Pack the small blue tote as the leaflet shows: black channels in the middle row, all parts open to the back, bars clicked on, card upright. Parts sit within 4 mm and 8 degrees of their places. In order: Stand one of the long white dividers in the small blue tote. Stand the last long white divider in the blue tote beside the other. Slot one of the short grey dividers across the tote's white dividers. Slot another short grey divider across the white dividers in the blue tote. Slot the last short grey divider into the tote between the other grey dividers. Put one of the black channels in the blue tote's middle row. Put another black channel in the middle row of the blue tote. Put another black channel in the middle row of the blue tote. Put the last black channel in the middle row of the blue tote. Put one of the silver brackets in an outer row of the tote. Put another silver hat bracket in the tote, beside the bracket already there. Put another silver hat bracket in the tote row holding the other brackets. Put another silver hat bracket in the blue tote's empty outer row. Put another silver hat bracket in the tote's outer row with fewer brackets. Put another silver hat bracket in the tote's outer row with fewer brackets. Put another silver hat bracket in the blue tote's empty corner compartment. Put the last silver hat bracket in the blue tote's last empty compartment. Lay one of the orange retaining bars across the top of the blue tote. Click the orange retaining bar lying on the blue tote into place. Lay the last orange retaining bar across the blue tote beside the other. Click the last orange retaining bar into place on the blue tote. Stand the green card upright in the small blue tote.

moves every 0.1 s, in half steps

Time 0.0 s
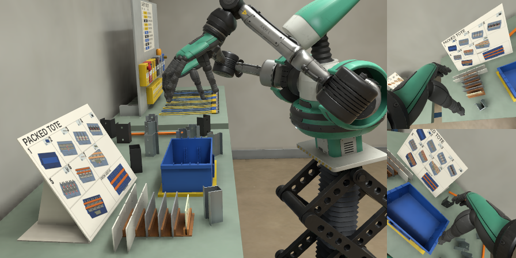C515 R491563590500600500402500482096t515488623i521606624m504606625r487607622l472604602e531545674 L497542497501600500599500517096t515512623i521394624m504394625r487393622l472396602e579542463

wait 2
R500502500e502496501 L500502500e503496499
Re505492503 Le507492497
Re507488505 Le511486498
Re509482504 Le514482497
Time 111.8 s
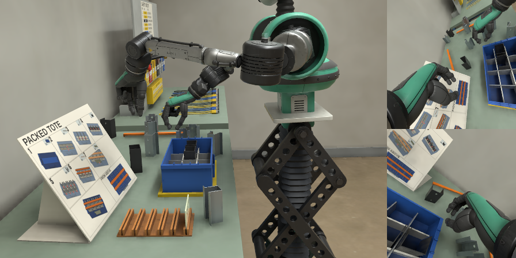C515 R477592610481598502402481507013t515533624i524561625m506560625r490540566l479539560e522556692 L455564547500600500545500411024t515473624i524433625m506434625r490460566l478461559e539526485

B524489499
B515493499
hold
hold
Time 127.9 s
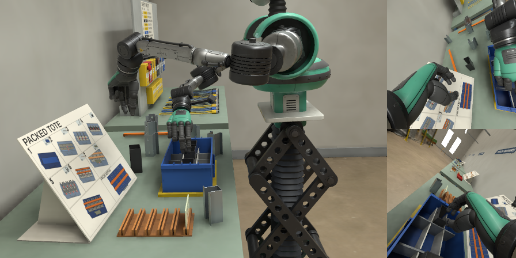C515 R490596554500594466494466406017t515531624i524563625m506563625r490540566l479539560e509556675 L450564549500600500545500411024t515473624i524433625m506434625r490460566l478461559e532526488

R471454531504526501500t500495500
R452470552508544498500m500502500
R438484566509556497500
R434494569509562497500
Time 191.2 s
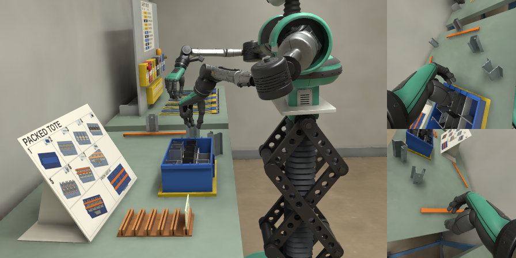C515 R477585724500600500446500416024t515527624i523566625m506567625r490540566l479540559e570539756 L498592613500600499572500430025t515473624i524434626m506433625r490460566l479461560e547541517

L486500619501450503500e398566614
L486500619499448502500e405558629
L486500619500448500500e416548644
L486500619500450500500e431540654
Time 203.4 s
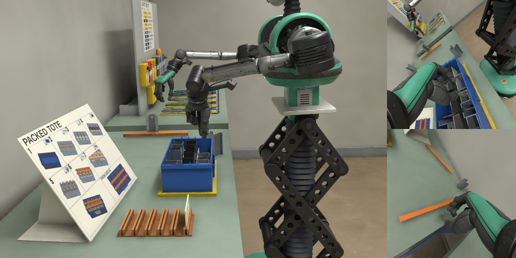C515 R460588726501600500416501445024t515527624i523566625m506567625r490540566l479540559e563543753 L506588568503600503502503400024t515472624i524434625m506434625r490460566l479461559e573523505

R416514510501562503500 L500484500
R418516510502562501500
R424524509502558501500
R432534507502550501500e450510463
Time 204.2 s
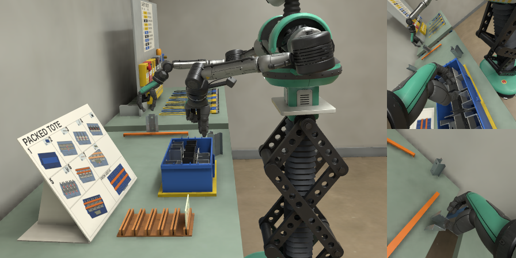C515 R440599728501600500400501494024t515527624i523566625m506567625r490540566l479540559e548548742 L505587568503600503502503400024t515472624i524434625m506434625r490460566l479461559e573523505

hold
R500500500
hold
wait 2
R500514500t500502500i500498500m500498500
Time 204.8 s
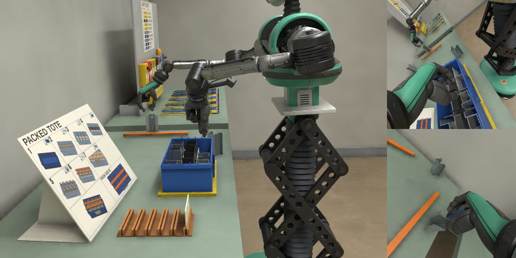C515 R440599728500600500400500494024t515527624i523566625m506567625r490540566l479540559e548548742 L506587568503600503502503400024t515472624i524434625m506434625r490460566l479461559e573523505

R501530498501498503500t500504500i500496500m500496500
R501542498i500496500
R498540499t500503500i500495500m500496500
R498526499t500503500i500495500m500496500
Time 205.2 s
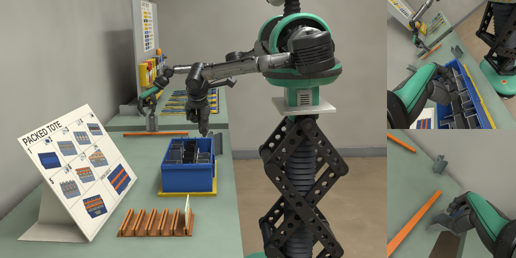C515 R440606728499600500400499493016t515531624i523562625m506562625r490540566l479540559e548551740 L506587568503600503502503400024t515472624i524434625m506434625r490460566l479461559e573523505

R500510500i500495500m500496500
Rt500503500i500495500m500496500
R502498501t500503500i500495500m500496500
Rt499503500i500495500m500496500
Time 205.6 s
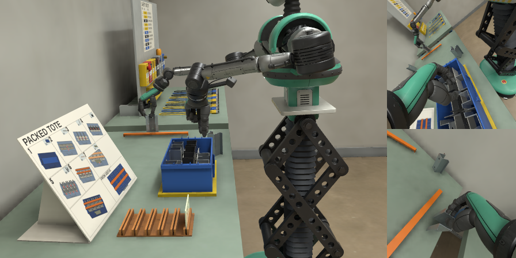C515 R440607728499600500400499493007t516534624i524556626m506557625r490540566l479540559e548551740 L506587568503600503502503400024t515472624i524434625m506434625r490460566l479461559e573523505

Rt499503501i500495500m500496501
Rt500503501m500496501
Rt500504500i500499499m500495500
Rt500502499i500498499m500499499
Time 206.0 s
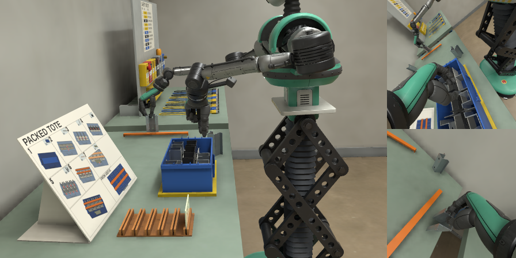C515 R440607728499600500400499493001t515537625i524553626m506553626r490540566l479540559e548551740 L506587568503600503502503400024t515472624i524434625m506434625r490460566l479461559e573523505

R500498500t502517494i498491497m500493496r500500499l500500499
R500484500t504531485i495483493m499487491r500500497l500500497
R500466500t506540477i494478489m498481488l501500497
R500444500i493481489r500500497
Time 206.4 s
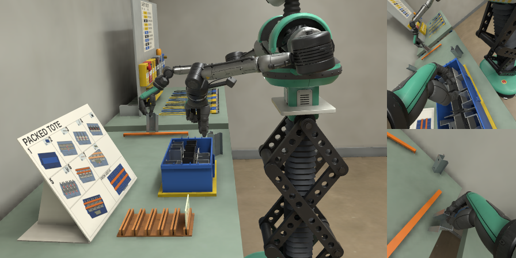C515 R440605728499600500400499493000t515539624i527549625m507552625r490540563l479540557e548550741 L505587568503600503502503400024t515472624i524434625m506434625r490460566l479461559e573523505

R500432500i492483491m497481488r500500497l501501498
R501414498i494481490l500500498
R503404499i494480490r500500497l500500498
R500402500i494479489r500500497l500500498
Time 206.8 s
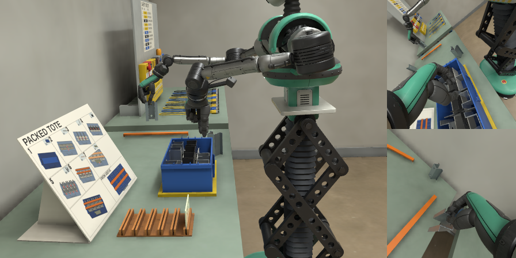C515 R440589728499600500400499493000t514540624i524550625m506552625r490540560l479540554e549546743 L505587568503600503502503400024t515472624i524434625m506434625r490460566l479461559e573523505

R501414498498500499500e491468506
R500434500i493480490r500501498l500501498e492472504
R500454500
R500478500
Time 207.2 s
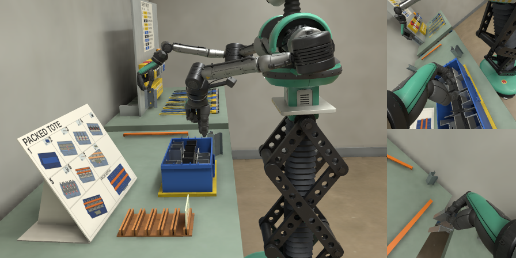C515 R440576728499600500400499493000t514540624i524550625m506552625r491541558l479541552e547541744 L506587568503600503502503400024t515472624i524434625m506434625r490460566l479461559e573523505

Rr499501499l500501499
hold
hold
Rt508538477r500502499
hold
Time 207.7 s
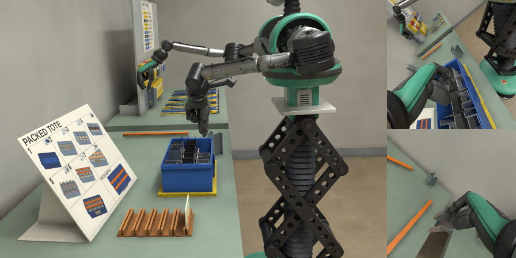C515 R440574728499600500400499493000t514540624i524550626m506552625r490542556l478542551e547540744 L505587568503600503502503400024t515472624i524434625m506434625r490460566l479461559e573523505

hold
B500501500
B499504500
B497508500
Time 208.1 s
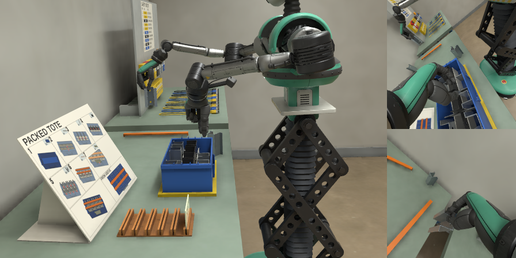C515 R440575728499600500400499493000t514540624i524550626m506552625r490543556l478542551e547540743 L506587568503600503502503400024t515472624i524434625m506434625r490460566l479461559e573523504

B495513500
B494517500
B492522500
B491526500
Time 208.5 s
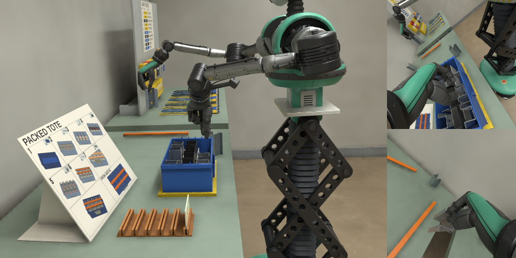C515 R442575721499600500400499493000t514540624i524550626m506552625r490543556l478542551e549540737 L508587561503600503502503400024t515472624i524434625m506434625r490460566l479461559e575523498

B489530500
B488534500
Rt508538478i493479489m498481489 B487538500
B486541499
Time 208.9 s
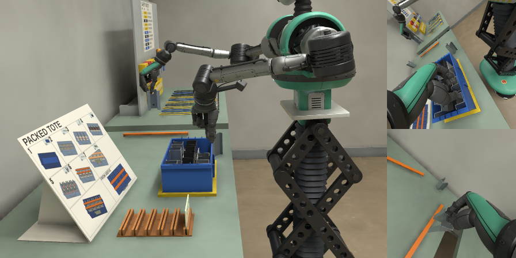C515 R446575708499600500400499493000t514540624i524550626m506552625r490543556l478542551e553540723 L511587548503600503502503400024t515472624i524434625m506434625r490460566l479461559e579523484

B485544499
B484547500
B483550500
B482551500
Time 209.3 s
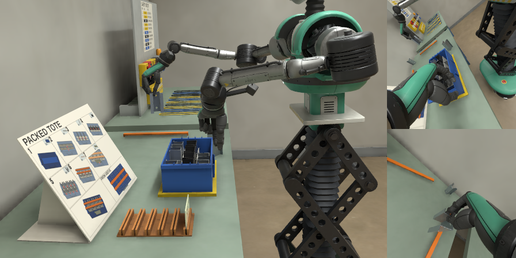C515 R451575689499600500400499493000t514540624i524550626m506552625r490543556l478542551e558540705 L516587529503600503502503400024t515472624i524434625m506434625r490460566l479461559e584523466

B481553500
B481554500
B481555499
B481555499
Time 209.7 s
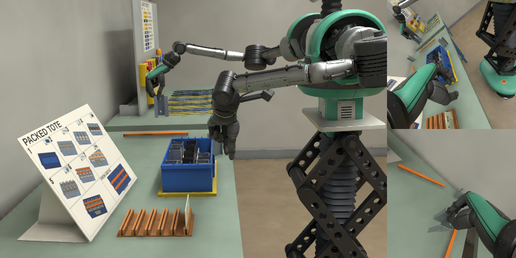C515 R458574667499600500400499493000t514540624i524550626m506552625r490543556l478542551e565540683 L523587507503600503502503400024t515472624i524434625m506434625r490460566l479461559e590523444

B481555500
B481555500
B481554500
B481553500
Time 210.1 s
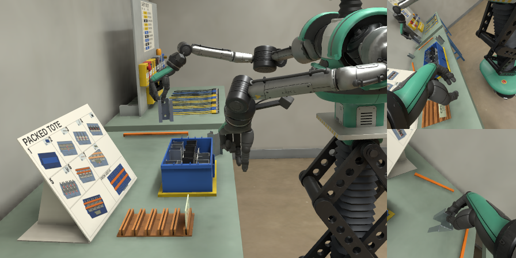C515 R464575645499600500400499493000t514540624i524550626m506552625r490543556l478542551e571540661 L529587485503600503502503400024t515472624i524434625m506434625r490460566l479461559e597523421

B482552500
B483550500
B484548499
B485545500
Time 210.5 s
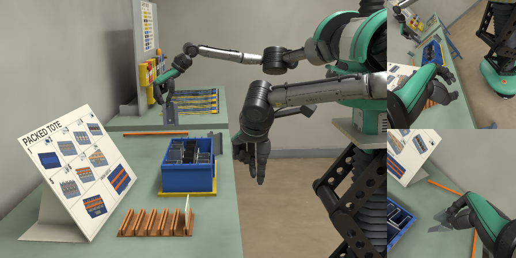C515 R470574624499600500400499493000t514540624i524550626m506552625r490543556l478542551e577540640 L535587464503600503502503400024t515472624i524434625m506434625r490460566l479461559e602523401

B485542500
B486538500
B488535499
B490531500
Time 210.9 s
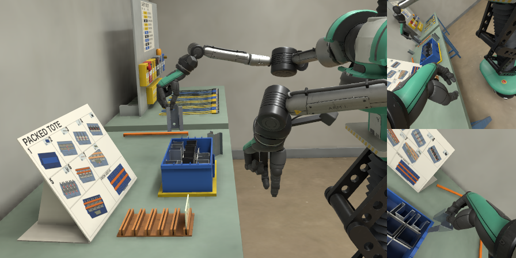C515 R475574608499600500400499494000t514540624i524550626m506552625r490543556l478542551e582540624 L539587448503600503502503400024t515472624i524434625m506434625r490460566l479461559e607523385

Rt509538478i493478488 B490527500
B492523500
B493519500
B495514500
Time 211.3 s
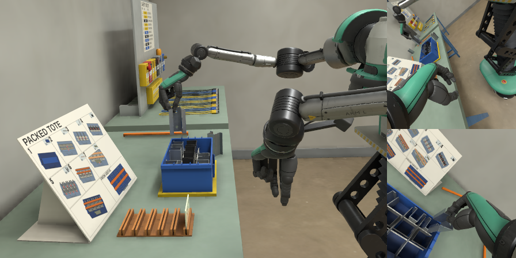C515 R477574598499600500400499494000t515540624i524550626m506552625r490543556l478542551e584540614 L542587438503600503502503400024t515472624i524434625m506434625r490460566l479461559e609523375

B496509500
B499505500
hold
hold
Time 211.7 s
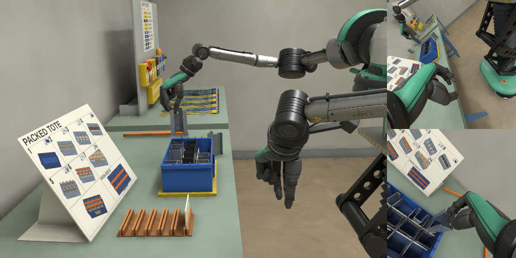C515 R478574596499600500400499494000t515540624i524550626m506552625r490543556l478542551e585540611 L543587436503600503502503400024t515472624i524434625m506434625r490460566l479461559e610523372

hold
hold
hold
R508492496500512500500
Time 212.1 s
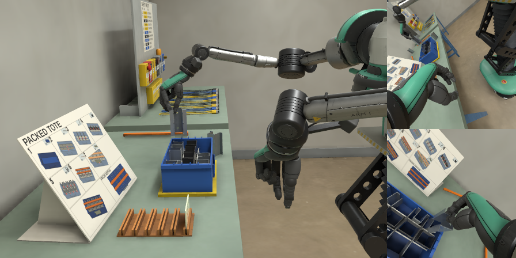C515 R478575596499600500400499494000t515540624i524550626m506552625r490543556l478542551e585540612 L543587436503600503502503400024t515472624i524434625m506434625r490460566l479461559e610523372

R515488493500528500500
R524490490498544499500
R531494487498556499500
R535496485498566499500
